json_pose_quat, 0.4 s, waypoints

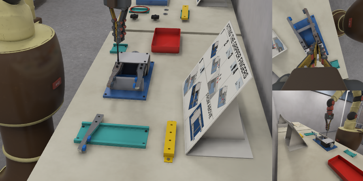R 455 70 181, -1 0 -100, -99 12 1, 4. Base. Camera 984 -1097 691, -32 80 -50, 93 36 -1
{"arm": {"position": [0.455, 0.070, 0.181], "rotation": [0.005, 0.663, -0.748, -0.003], "gripper": 0.004}, "base": [0.000, 0.000, 0.000]}

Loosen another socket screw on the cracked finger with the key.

{"arm": {"position": [0.455, 0.076, 0.177], "rotation": [0.003, 0.581, -0.814, -0.005], "gripper": 0.000}, "base": [0.000, -0.001, 0.000]}
